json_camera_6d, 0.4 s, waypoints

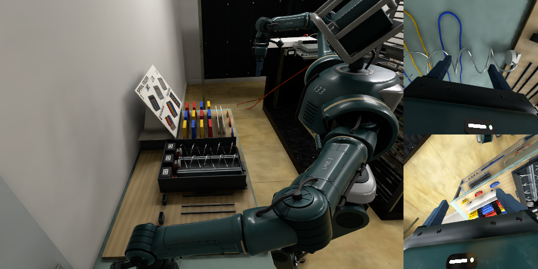R 295 -326 1077, 5 84 55, -33 53 -78, 110. L -87 390 534, 13 83 55, 16 -56 81, 85. Base. Camera 678, -5 -84 -55
{"right": {"position": [0.295, -0.326, 1.077], "rotation": [0.942, 0.143, -0.302, -0.331, 0.531, -0.780], "gripper": 0.110}, "left": {"position": [-0.087, 0.390, 0.534], "rotation": [-0.979, 0.020, 0.202, 0.156, -0.562, 0.812], "gripper": 0.085}, "base": [0.000, 0.000, 0.000]}

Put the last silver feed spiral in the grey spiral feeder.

{"right": {"position": [0.295, -0.326, 1.077], "rotation": [0.942, 0.143, -0.302, -0.331, 0.531, -0.780], "gripper": 0.110}, "left": {"position": [-0.087, 0.390, 0.534], "rotation": [-0.979, 0.020, 0.202, 0.156, -0.562, 0.812], "gripper": 0.056}, "base": [0.000, 0.000, 0.000]}
